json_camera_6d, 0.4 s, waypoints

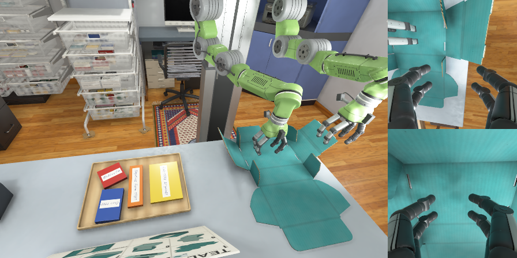R 303 82 814, -5 75 65, 98 -8 17, 61, tips 18 -39 147, 18 38 146, -18 38 147, -18 -38 146. L 510 31 707, -18 75 64, 97 2 25, 85, tips 18 52 147, 18 -49 147, -18 -48 147, -18 47 146. Base. Camera 1500, 5 -75 -65
{"right": {"position": [0.303, 0.082, 0.814], "rotation": [-0.183, -0.651, 0.737, 0.982, -0.084, 0.169], "gripper": 0.061, "thumb": [0.018, -0.039, 0.147], "index": [0.018, 0.038, 0.146], "middle": [-0.018, 0.038, 0.147], "ring": [-0.018, -0.038, 0.146]}, "left": {"position": [0.510, 0.031, 0.707], "rotation": [-0.177, -0.662, 0.729, 0.967, 0.021, 0.253], "gripper": 0.085, "thumb": [0.018, 0.052, 0.147], "index": [0.018, -0.049, 0.147], "middle": [-0.018, -0.048, 0.147], "ring": [-0.018, 0.047, 0.146]}, "base": [0.000, 0.000, 0.000]}

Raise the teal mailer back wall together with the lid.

{"right": {"position": [0.308, 0.078, 0.819], "rotation": [-0.186, -0.650, 0.737, 0.981, -0.085, 0.173], "gripper": 0.109, "thumb": [0.018, -0.065, 0.147], "index": [0.018, 0.065, 0.147], "middle": [-0.018, 0.064, 0.147], "ring": [-0.018, -0.065, 0.147]}, "left": {"position": [0.496, 0.060, 0.698], "rotation": [-0.177, -0.654, 0.735, 0.976, -0.022, 0.216], "gripper": 0.057, "thumb": [0.018, 0.040, 0.147], "index": [0.018, -0.030, 0.147], "middle": [-0.018, -0.030, 0.147], "ring": [-0.018, 0.032, 0.147]}, "base": [0.000, 0.000, -0.001]}
